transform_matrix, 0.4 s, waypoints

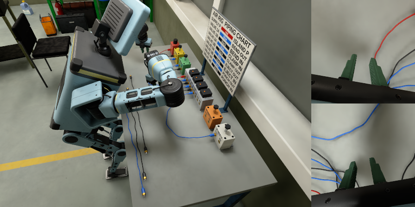R 397 -61 92, 13 -22 -97, -88 -48 -1, 30. L 401 371 92, 14 22 -97, 85 -52 0, 30. Base. Camera 191 -851 861, 16 66 -74, 97 -23 0
right matrix: 0.464 -0.876 0.132 0.397 -0.847 -0.482 -0.223 -0.061 0.259 -0.008 -0.966 0.092; gripper: 0.030
left matrix: 0.502 0.854 0.136 0.401 0.824 -0.520 0.223 0.371 0.261 0.000 -0.965 0.092; gripper: 0.030
base: 0.000 0.000 0.000

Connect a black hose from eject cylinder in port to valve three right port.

right matrix: 0.150 -0.988 0.044 0.359 -0.953 -0.156 -0.259 -0.095 0.262 -0.003 -0.965 0.083; gripper: 0.035
left matrix: 0.200 0.978 0.051 0.363 0.945 -0.207 0.255 0.422 0.260 -0.003 -0.966 0.083; gripper: 0.032
